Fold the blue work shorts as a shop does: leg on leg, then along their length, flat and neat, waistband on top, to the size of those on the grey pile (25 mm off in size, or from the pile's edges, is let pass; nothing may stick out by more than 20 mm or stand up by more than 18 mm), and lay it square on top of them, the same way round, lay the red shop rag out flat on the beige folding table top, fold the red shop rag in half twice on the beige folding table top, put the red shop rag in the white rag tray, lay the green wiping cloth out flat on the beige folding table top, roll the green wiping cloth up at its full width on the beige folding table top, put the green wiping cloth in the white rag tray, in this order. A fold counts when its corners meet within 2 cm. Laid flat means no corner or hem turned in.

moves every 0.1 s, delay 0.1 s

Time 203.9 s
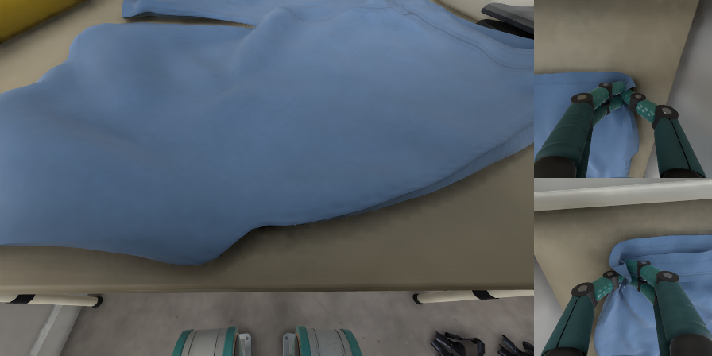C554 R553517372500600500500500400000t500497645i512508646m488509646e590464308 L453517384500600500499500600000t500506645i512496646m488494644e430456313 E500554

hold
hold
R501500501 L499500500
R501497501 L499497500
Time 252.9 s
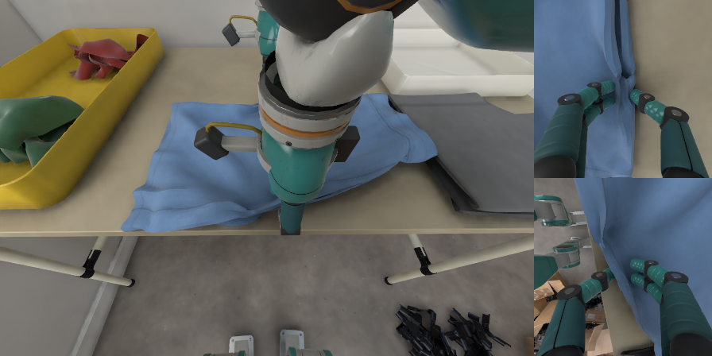C555 R504559285500599512500488599018t500483645i512518647m488518647e580504281 L502559342500599489499511599019t500518646i512482647m488483647e462474292 E500554

Rt500505500i500493499m500495500 Lt500494500i500507499m500502499
Rt500505500i500493499m500495500 Lt500494499i500503499
R501502499t500505500i500498499m500494500 Lt500493499
R501502499t500505500i500498499m500494500 Lt500493499
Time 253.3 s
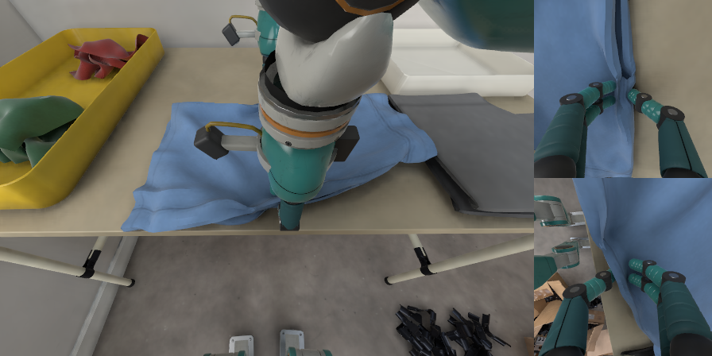C555 R504559286500599513500487599010t500488646i512516648m488515647e580504281 L502559343500599489499511599016t500515646i512482648m488482647e462474292 E500554

R500503499t500505500m500493499 L500502501t500493497i500508498m500507498
Rt500506500m500497499 Lt500483491i500517494m500516494
Rt500506500m500498499 Lt500474484i500525489m500525489
R500502499t500507499 Lt500474484i500525488m500525489
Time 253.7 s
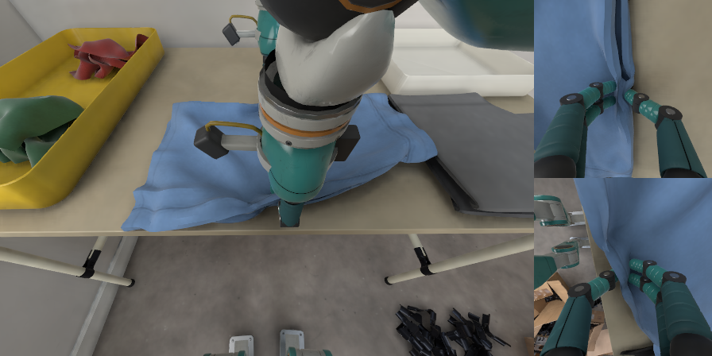C555 R504559286500599513500487599006t500492646i512516647m488514648e580504281 L502559342500599488499512599006t500508643i512486646m488484647e462474292 E500554

Rt500507497i500494498m500492497 Lt500479487i500522490
Rt500517490i500485494m500482493 L499502502
Rt500525483i500476490m500474489
R500503499t500527481i500475488m500473487
Ri500476489
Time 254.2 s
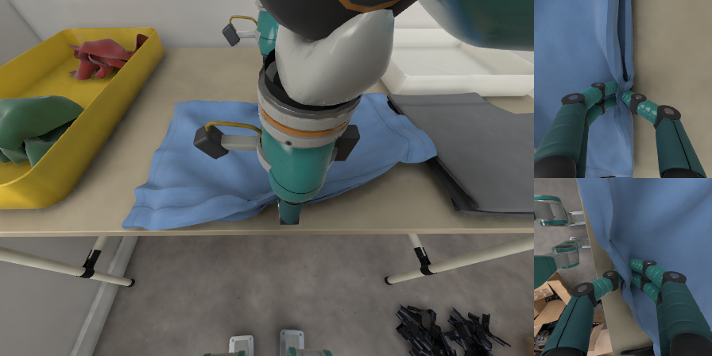C555 R504559286500599513500487599000t500497645i512515646m488514647e580503281 L502559342500599488499512599002t500506642i512487646m488486646e462474292 E500554

hold
hold
hold
L499503502
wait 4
R500500499 L500499502502500500500
R500497499498500500500 L500496501
R500493500497500500500 L500492501503500501500
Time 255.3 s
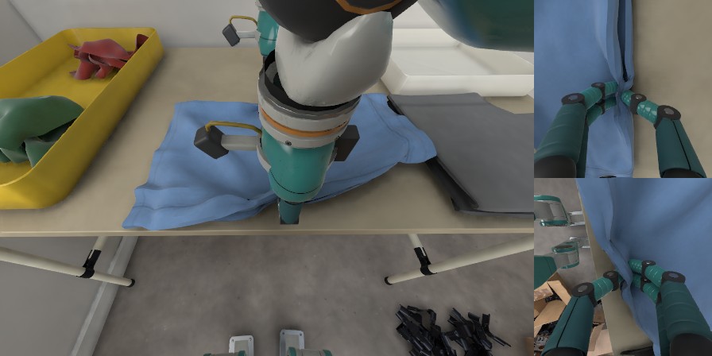C555 R504559286500599513500487599000t500497645i512514646m488514647e579504281 L502559342500599489499511599002t500506642i512487646m488486646e461473293 E500554

R500489500496500500500t500525483m500474488 L500488500504500501500
R500486500496500499500 L500484500504500500500
R500485500497500499500 L500483500503500500500
R499484499497499500500 L499483500503500500500
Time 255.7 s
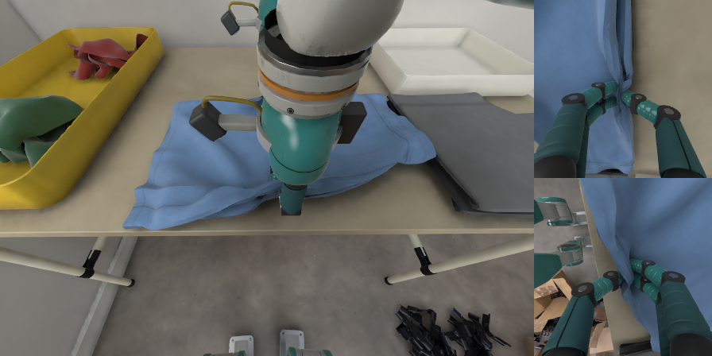C554 R507553282501600509500491600000t500498644i512514646m488513647e581500279 L504553338500600493499507600002t500506642i512487646m488487646e459465290 E500554

R500483499496499500500 L498484500
R500484499496500500500 L498484501502499500500
R500485499497500500500e500485507 L499484501503499500500
R500485499497500500500e501480509 L499484501503500500500
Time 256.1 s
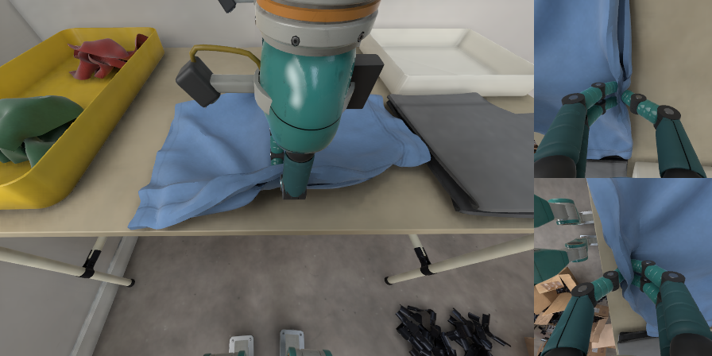C555 R505547286501600504500496600000t500498644i512514646m488513647e579498284 L502547341500600497499503600002t500506642i512487646m488487646e453458295 E500554

R500486499497500500500 L499486501
R501490499497500500500e501490504 L500490500502500500500
R501493499 L500491501
R500496499
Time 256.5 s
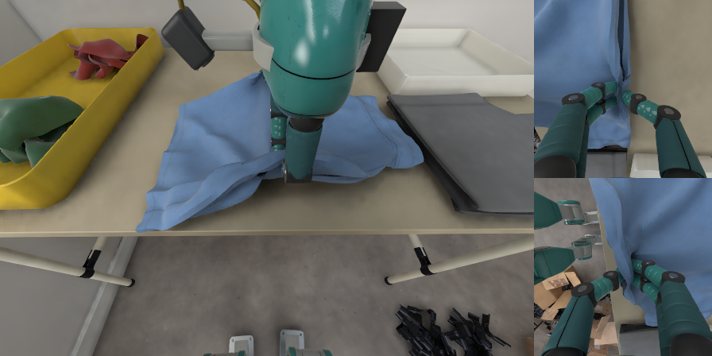C555 R505542286501600501500499600000t500498644i512514646m488513647e579492287 L502542341499600500499500600002t500506642i512487646m488487646e451453295 E500554

R499499499499500500500
hold
L500499502
R500500499
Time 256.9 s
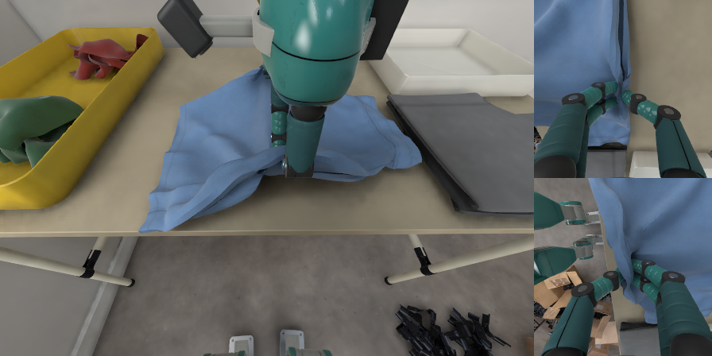C555 R505540286501600500500500600000t500498644i512514646m488513647e579491288 L502540341499600500499500600002t500506642i512487646m488487646e451452295 E500554

hold
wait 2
R500494499 L500493501
R500487499 L500486501
R499479499e499482506 L500478502
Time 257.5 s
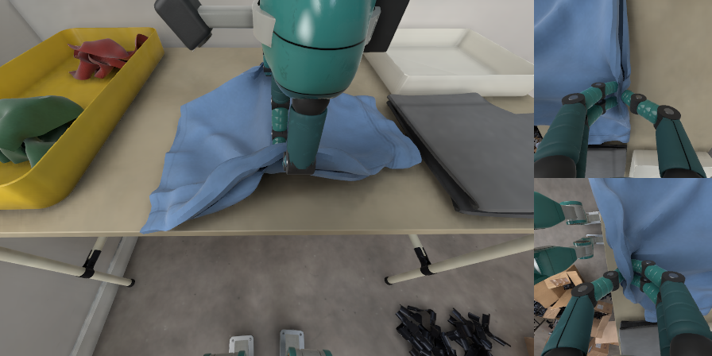C554 R507537282501600500500500600000t500498644i512514646m488513647e581489284 L504537337499600500499500600002t500506642i512487646m488487646e453450291 E500554

R499474500e499472509 L500473501
R499470500e499468509 L500468501
R499468499e499465509 L500467501
R500466499 L500466501
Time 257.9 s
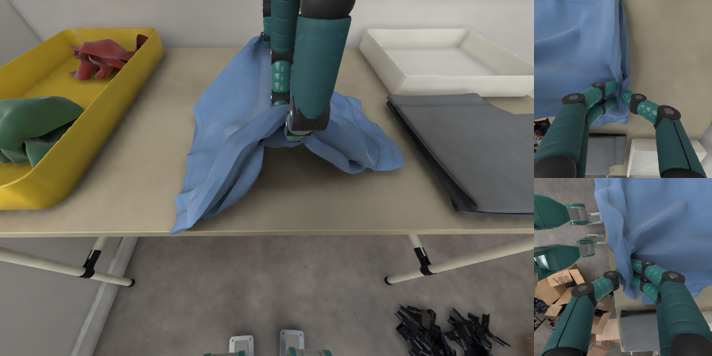C554 R506526282501600500500500600000t500497644i512514646m488513647e581478287 L504526337499600500499500600002t500506642i512487646m488487646e452443290 E500554

R500466501e499473504 L500465500
R500466501e499466503 L500465501500500499500
R500466502500499500500e500464502 L500464502
R501466502500497500500 L500464502501498500500
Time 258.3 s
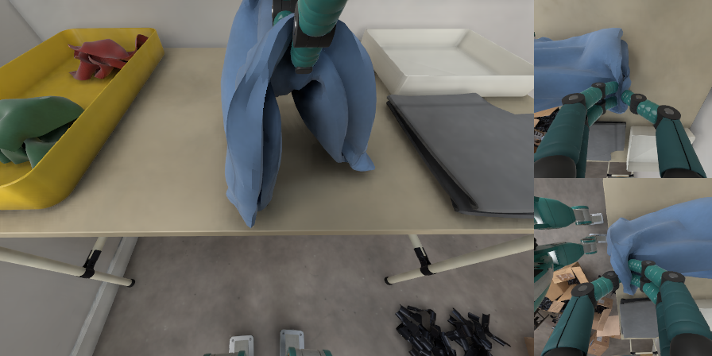C554 R506510283501600500499500600000t500497644i512514646m488513647e580464290 L504511337500600500499500600001t500506642i512487646m488487646e450435288 E500554

R501464502501496500500 L500462503502496500500
R503462503502495500500e502466497 L499460504502495500500
R504462503502495500500e504462495 L497460504502495500500
R504465503502495500500 L497463504502495500500
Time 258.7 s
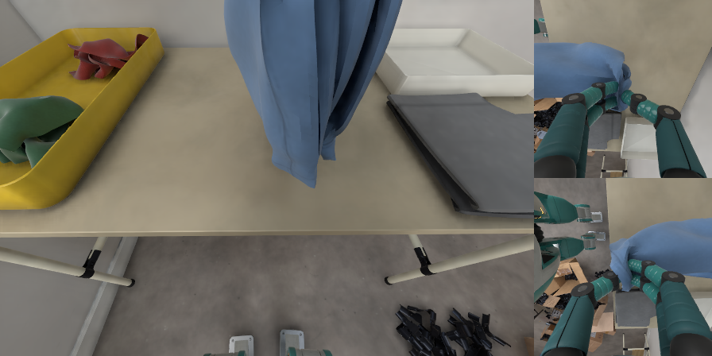C554 R507494284500600503493497600000t500497644i512514646m488513647e581450289 L504494338500600503494497600001t500506642i512488646m488487646e450428286 E500554

R505469503501494499500e504475494 L497468504502494500500
R506477504501493499500e506474492 L496476503502493499500
R507484505502492499500 L495482501502492499500
R508490506502490499500 L494488500502490499500
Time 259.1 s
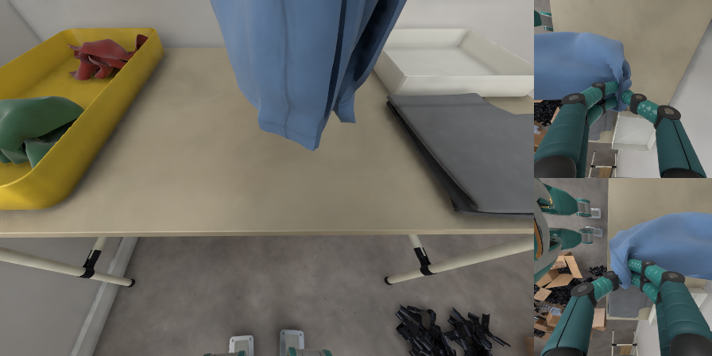C554 R510482286501600505483495598000t500497644i512514646m488513647e583438286 L502483339500600505484495599001t500506642i512488646m488487646e449422283 E500554

R510492507501488499500 L493489500502488499500
R512493508501488499500e512492494 L492490500502487499500
R513493509502488499500e514487491 L492491500502487499500
R515493509502488499500 L491492500502487499500
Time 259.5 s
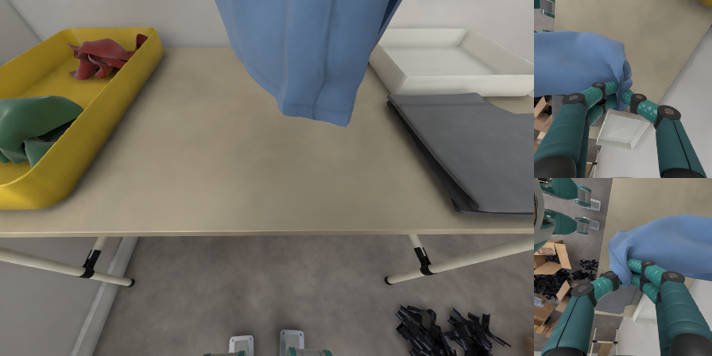C554 R515479289501600508466493594000t500497644i512513646m488513647e587435284 L499478339501600508466492594001t500506642i512488646m488487646e446417282 E500554

R515493509502487499500 L491492500502487499500
R516495510501487498500 L491496500501488499500
R517495511501488498500 L491496500501488498500
R516496512502488499500 L492496499502487498500
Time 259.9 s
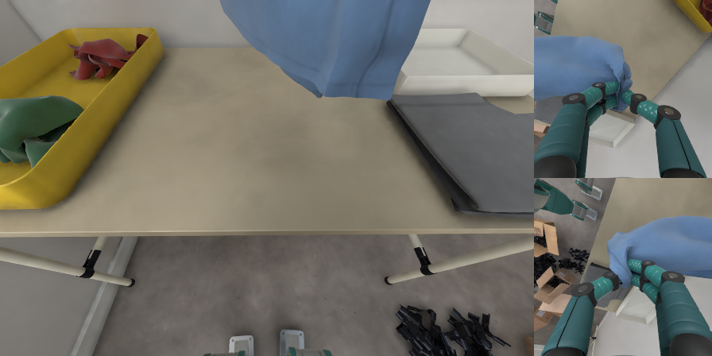C555 R520477297501599510449492585000t500497644i512513646m488513647e591435285 L494477343501599511449491586001t500506642i512488646m488487646e441416284 E500554

R515497512502487499500 L493496499502487499500
R515498512502487498500 L494497500501488499500
R513499513502488498500 L495498500501488499500e499493495
R511499513501488498500 L496499500501487499500
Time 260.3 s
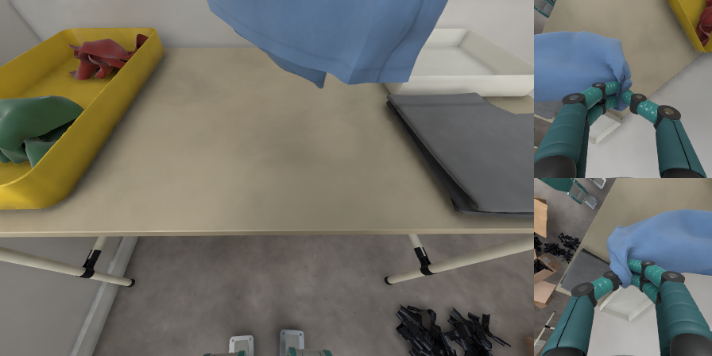C555 R526476303501599513433490574000t500498644i512513646m488513647e597437283 L491476343501599513434491574001t500506642i512488646m488487646e438413282 E500554

R510499512501488498500 L498499499501487498500
R510500513501488498500e507496495 L498500499501488498500
R510499514501487498500e507491493 L498499499501488498500
R509499515500487498500 L499499497501488498500
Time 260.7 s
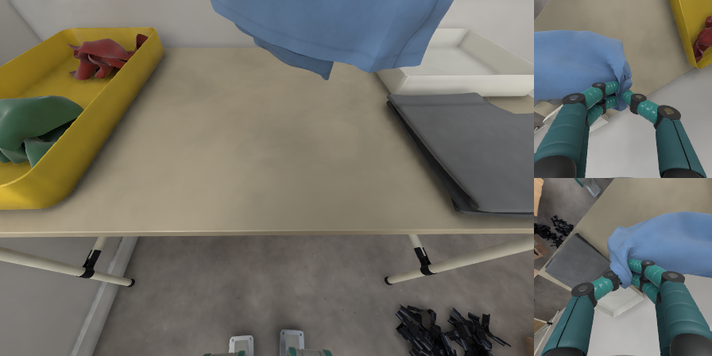C554 R533475305501599515420492559000t500498644i512513646m488512647e602436277 L491474339500599515420491560001t500506642i512488646m488487646e439409277 E500554

R509499516500488498500 L499499497501488498500
R509500516501488498500 L499500497500487498500
R508500516501488498500 L499500496500487498500
R508500517501487498500 L499499496501488498500
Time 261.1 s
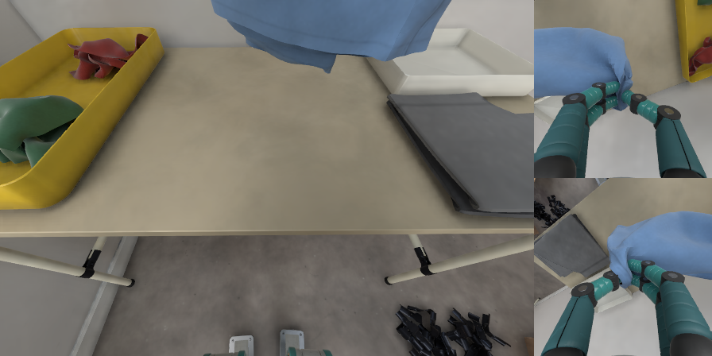C554 R537475312500599515410494543000t500498644i512513646m488512647e603436276 L491474338501599516410494543001t500506642i512488646m488488646e439407275 E500554

R507500517501487498500 L499500496501488498500
R507500518501488498500 L500500496500487498500
R507500520501488498500 L500499496500487498500
R507500520501488498500 L499500495500488498500
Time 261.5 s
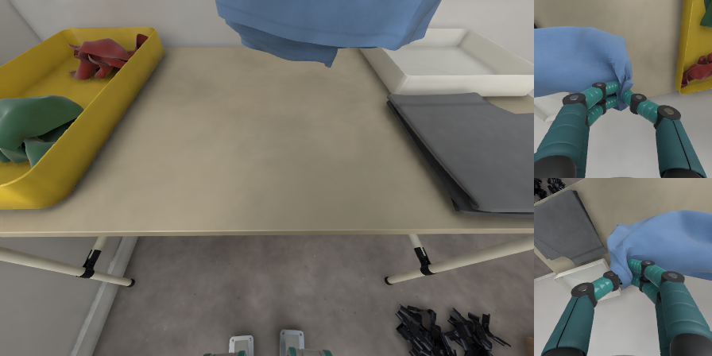C555 R538476324500599516403496525000t500498644i512513646m488512647e601439281 L489475340501599517403496525001t500506642i512488646m488488646e436406278 E500554

R506500520501488498500e497499502 L499500494501488498500
R505499518501488498500 L500499495501488498500
R505499516501489498500 L500499495500489498500
R504500513501491498500 L500500496500492499500
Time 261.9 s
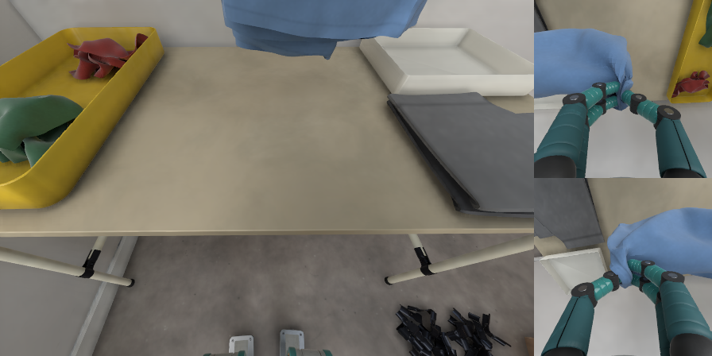C554 R543474329500599517400499507000t500498644i512513646m488512647e601438278 L490474334501598518400499507001t500506642i512488646m488488646e438403272 E500554

R503500510500494499500 L500500497500494499500
hold
R501500501 L499500500500499500500
R500500500 L500500500
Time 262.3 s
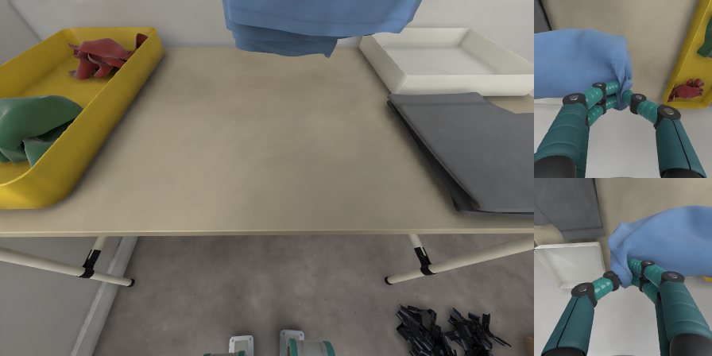C554 R544474333500599517400500499000t500498644i512513646m488512647e600439279 L490474333501598518400501499001t500506642i512488646m488488646e438402271 E500554

hold
hold
hold
B500498500
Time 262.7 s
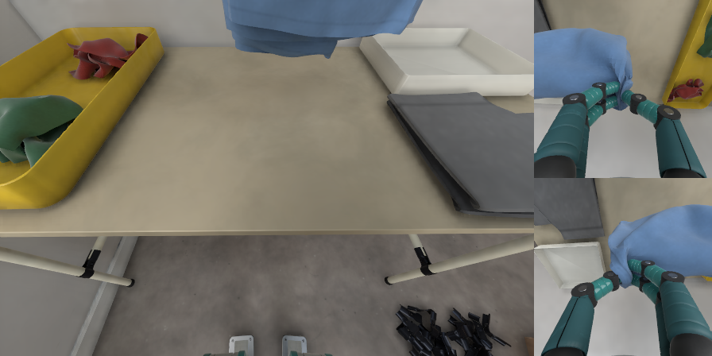C554 R544475333500599517400500499000t500498644i512513646m488512647e600439279 L491474333500598517400500499001t500506642i512488646m488488646e438402271 E500554

B500494500
B500490500
B500486500
B499482500
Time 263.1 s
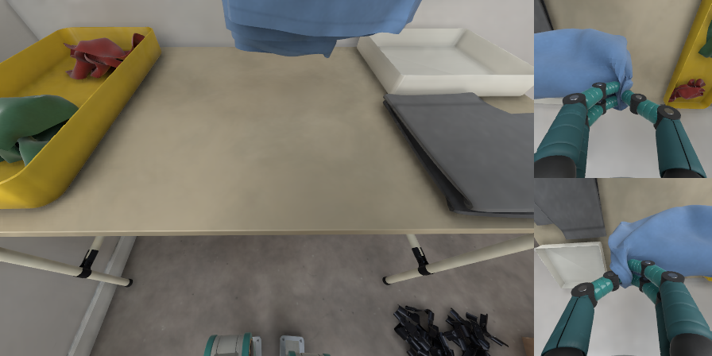C554 R544472336500598517400500500000t500498644i512513646m488512647e600436282 L491472337501598517400501500001t500506642i512488646m488488646e438399275 E500554

B499479500
B499476500
B499473500
B499470500
